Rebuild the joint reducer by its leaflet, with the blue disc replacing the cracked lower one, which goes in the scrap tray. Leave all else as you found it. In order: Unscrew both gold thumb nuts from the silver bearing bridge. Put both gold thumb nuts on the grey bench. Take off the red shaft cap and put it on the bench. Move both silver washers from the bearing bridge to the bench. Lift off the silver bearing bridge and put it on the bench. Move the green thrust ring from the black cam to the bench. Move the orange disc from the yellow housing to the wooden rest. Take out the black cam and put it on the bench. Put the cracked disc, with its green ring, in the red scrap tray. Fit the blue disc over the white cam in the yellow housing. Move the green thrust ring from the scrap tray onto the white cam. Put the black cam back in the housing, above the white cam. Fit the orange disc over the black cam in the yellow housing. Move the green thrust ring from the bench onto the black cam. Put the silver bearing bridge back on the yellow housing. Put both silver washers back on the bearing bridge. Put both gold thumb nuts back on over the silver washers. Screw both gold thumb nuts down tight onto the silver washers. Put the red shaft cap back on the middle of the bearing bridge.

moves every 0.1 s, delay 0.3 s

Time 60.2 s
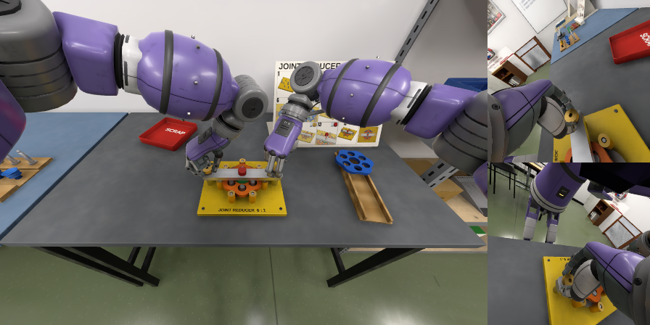C545 R526583326500600499440500420020t514528624i524560625m507566625r489543556e585531294 L476583325500600500598500521019t514470623i524433625m506438624r490457555e443509296 E500545

Rt500499500i500501500m500501500 Li500499500m500499500
R499500502t499499500i500502500m500502500 Lt501501500i500498500m500498500
Rt499498500m500502500 Lt501501500i500498500m500498500
Rt499496500i500504500m500504500 Lt501504500i500495500m500496500
Rt500492500i499511500m500507500r500498504 Lt502509500i500493500m501491500r500502505
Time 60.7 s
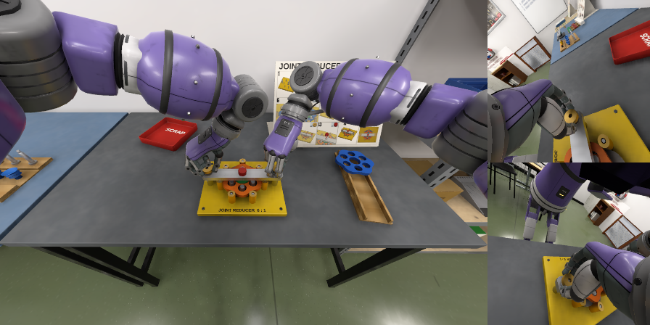C545 R526583326500600499440500420024t515526624i525563625m507568626r489543556e585531294 L476583325500600500598500522024t513472624i524432625m506436625r490457555e443508296 E500545

Rt501494500i499512500m499505500r500499505 Li500496500m501491500r500501505
Rt501497500i499508500r501499505 Lt501505500m501494500r500501506
Ri500502500r501499506 Lt500501500m500499500r500501505
Ri500499500 Lr500501505
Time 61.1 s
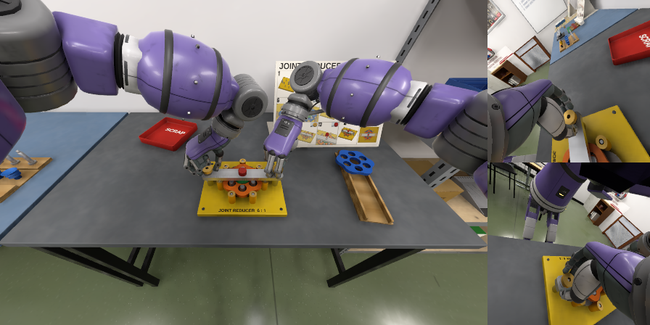C545 R526583326500600500439500420036t514521624i524571625m507573626r489542558e585531293 L476583326500600500598500521036t514478624i524426625m506428625r490458558e443508296 E500545

R500500500500502500500r500499504 L500500500500501500500r500501504
R500500500500519500500 L500500500500518500500
R500500500500540500500 L500500500500540500500
R501500500500553500500e542497472 L500499499500554500500e479484490
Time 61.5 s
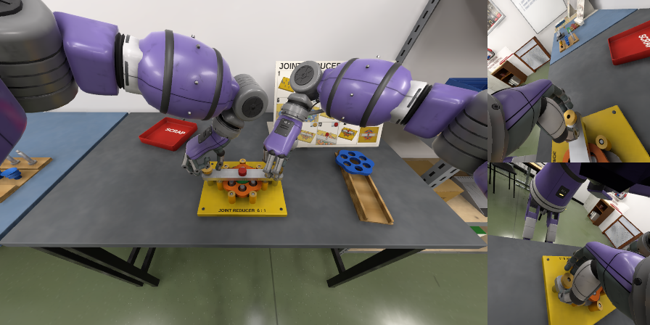C545 R525583326500600500439500421040t515519624i524575625m506575626r490541565e585531293 L476583326500600500598500521041t515481624i524426625m506425625r490459565e443508296 E500545

R501500500500557500500 L500499499500556500500
R500500500501552501500 L500499499500551500500
R500500500501549501500e526484475 L500500500500548500500e467492486
R500499500500545501500 L499500500500544500500
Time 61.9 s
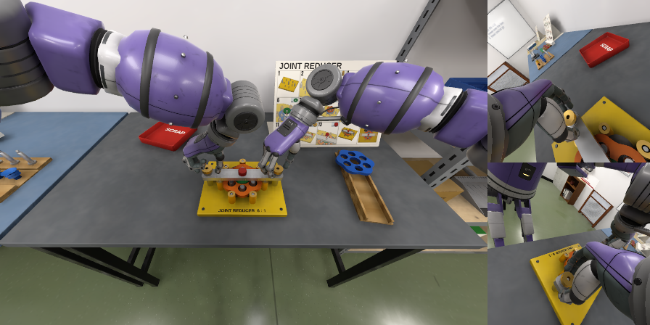C545 R526583326501600500405501468040t515519624i524575625m506575626r490541566e600530284 L476583326500600500593500463041t515481624i524426625m506426625r490460566e435503292 E500545

R500499499500542501500e511480487 L499500500500541500500
R500500499500540500500 L500500500500539500500e459513484
R499500499500539500500e503497498 L500500500500539500500
R499501499500542500500 L499501500499541499500
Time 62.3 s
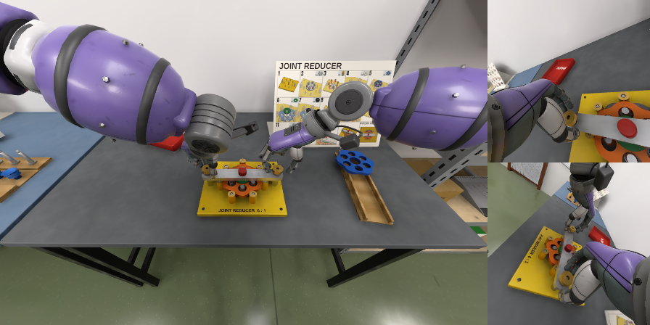C545 R526583326501600500410501544040t515519624i524575625m506575626r490541566e608523276 L476583326499600500540500408041t515481624i524426625m506426625r490460566e421502286 E500545

R500500500500543500500 L500500500499542499500e464516478
R499499501501542501500 L499500501500541500500
R499500501501541500500 L498501501500540500500
R500500501500540500500 L499501501499539499500
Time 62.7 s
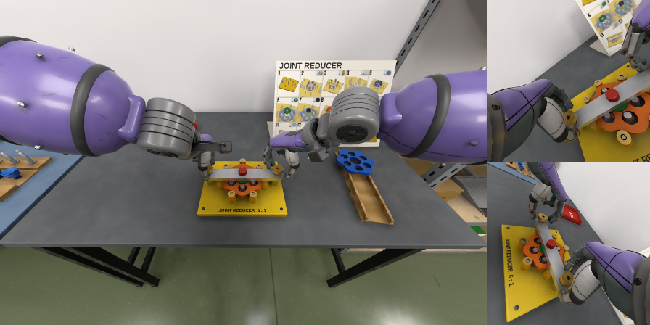C545 R526583326501600499444501583040t515519624i524575625m506575626r490541566e607521277 L477582325499600500488500401041t515481624i524426625m506426625r490460566e405508277 E500545

R500500501500538499500e473496523 L500500501499537499500
R500500500500534499500 L500499502500533499500e495509498
R500500500500533499500 L500499502500532499500e494526502
R500501500499536499500 L499501501499535500500e495538506
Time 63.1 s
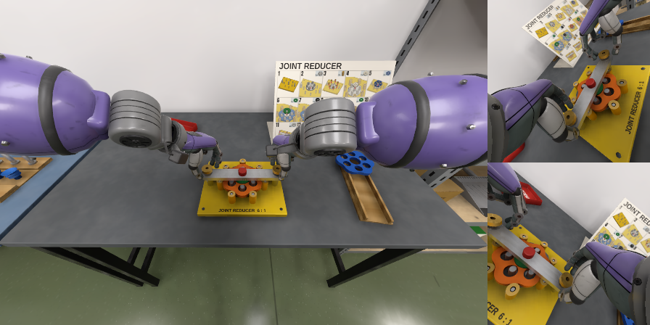C545 R525583326499600500501500600040t515519624i524575625m506575626r490541566e598522285 L476583325499600500434499425041t515481624i524426625m506426625r490460566e399509272 E500545

R500501500499541499500e464497519 L499501501500540500500e502541511
R499502500499543499500e461485517 L499501501500543500500
R499501499499548499500e455472513 L500501500500549500500
R500499499499553499500e451467509 L501499500500553500500
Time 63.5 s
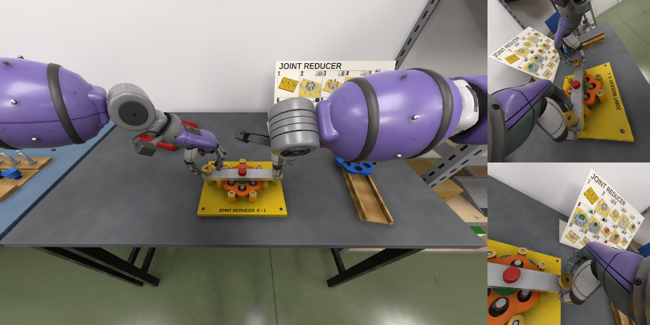C545 R526583326499600501551500586040t515519624i524575625m506575626r490541566e585521293 L476583326499600500406499466041t515481624i524426625m506426625r490460566e398523275 E500545

R500500499499555499500e454469504 L501500499499556500500
R500498500500553500500e464480502 L501499500500553500500
R500498500500534500500 L501500500500534500500
hold
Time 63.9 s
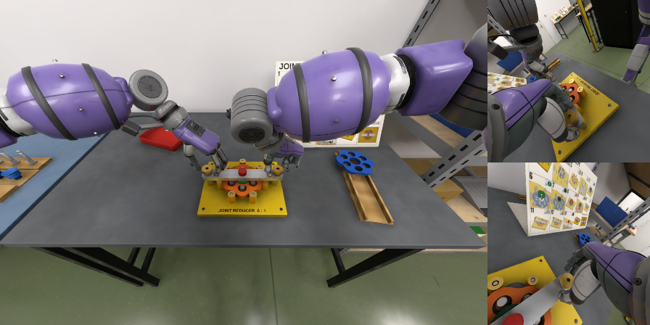C545 R526583326500600500595500531040t515519624i524575625m506575626r490541566e565509297 L476582326500600500407500538040t515481624i524426625m506426625r490460566e409529285 E500545

hold
R499500500500500500500
hold
Rt500502500i500498500m500497499 L500500501500500501500t500498500i500502500m500502500
